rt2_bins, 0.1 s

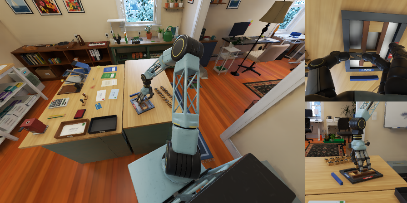R 719 -119 54, 0 6 -100, -5 100 6, 32, tips 0 -29 158, 30 100 173, 0 26 160, -30 101 173. Camera 11 167 846, 60 -31 -74, -45 -89 0

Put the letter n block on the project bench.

0 123 123 130 128 128 128 227 128 128 128 128 128 128 128 128 128 128 128 128
